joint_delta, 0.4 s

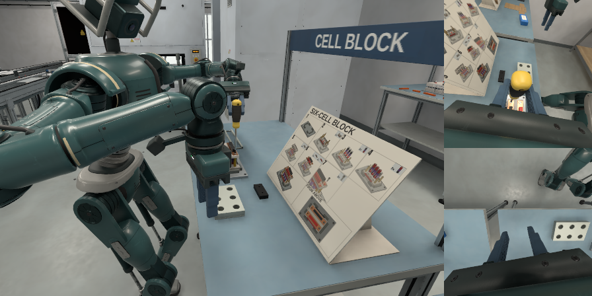R joints 74 82 -63 117 -87 101 7, 363 -382 187, 0 0 -100, -47 88 0, 40. L joints 87 57 -80 121 -69 48 -23, 407 59 249, 12 -78 -62, -99 -15 0, 33. Torso joints 430. Base. Camera 425 -765 484, -8 91 -42, 100 8 -1

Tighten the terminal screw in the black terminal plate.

L469463533426601581333467
